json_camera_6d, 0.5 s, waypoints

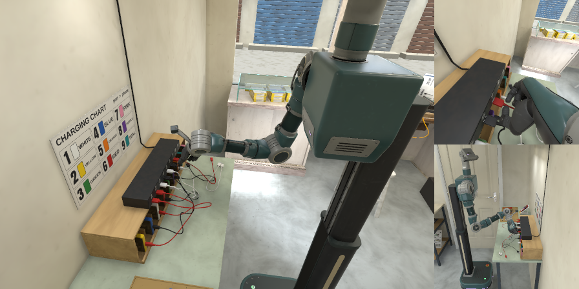R -155 73 1005, -53 70 47, 17 -45 87, 1, tips 17 35 107, 18 58 108, 6 43 74, -10 41 66, -21 39 60. Base. Camera 731, 3 -84 -54
{"arm": {"position": [-0.155, 0.073, 1.005], "rotation": [-0.829, -0.546, -0.122, 0.171, -0.454, 0.874], "gripper": 0.001, "thumb": [0.017, 0.035, 0.107], "index": [0.018, 0.058, 0.108], "middle": [0.006, 0.043, 0.074], "ring": [-0.010, 0.041, 0.066], "little": [-0.021, 0.039, 0.060]}, "base": [0.000, 0.000, 0.000]}

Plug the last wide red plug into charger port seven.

{"arm": {"position": [-0.168, 0.069, 1.004], "rotation": [-0.826, -0.549, -0.128, 0.170, -0.459, 0.872], "gripper": 0.000, "thumb": [0.018, 0.039, 0.107], "index": [0.020, 0.050, 0.108], "middle": [0.006, 0.043, 0.075], "ring": [-0.010, 0.041, 0.066], "little": [-0.021, 0.039, 0.060]}, "base": [0.000, 0.000, -0.001]}
